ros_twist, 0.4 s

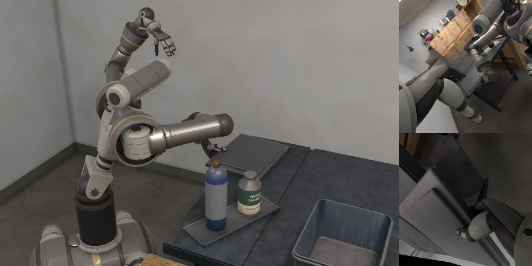R 608 -3 17, 80 -60 0, -1 0 -100, 15, tips 13 24 104, 17 51 106, 2 52 105, -10 52 103, -23 54 92. L 444 362 378, 8 -19 -98, -36 91 -21, 81, tips 13 10 103, 18 -89 104, 3 -90 105, -11 -90 102, -24 -88 86. Camera -91 -1706 1049, 29 84 -45, 94 -33 -1

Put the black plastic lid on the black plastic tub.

right_twist: {linear: {x: 0.001, y: 0.000, z: 0.047}, angular: {x: 0.00, y: 0.00, z: 0.00}}
right_gripper: {position: 0.000}
right_thumb: {thumb_x: 0.000, thumb_y: 0.000, thumb_z: 0.000}
right_index: {index_x: 0.000, index_y: 0.000, index_z: 0.000}
right_middle: {middle_x: 0.000, middle_y: 0.000, middle_z: 0.000}
right_ring: {ring_x: 0.000, ring_y: 0.000, ring_z: 0.000}
right_little: {little_x: 0.000, little_y: -0.003, little_z: 0.000}
left_twist: {linear: {x: 0.000, y: 0.000, z: 0.000}, angular: {x: 0.00, y: 0.00, z: 0.00}}
left_gripper: {position: 0.081}
left_thumb: {thumb_x: 0.000, thumb_y: 0.000, thumb_z: 0.000}
left_index: {index_x: 0.000, index_y: 0.000, index_z: 0.000}
left_middle: {middle_x: 0.000, middle_y: 0.000, middle_z: 0.000}
left_ring: {ring_x: 0.000, ring_y: 0.000, ring_z: 0.000}
left_little: {little_x: 0.000, little_y: 0.000, little_z: 0.000}
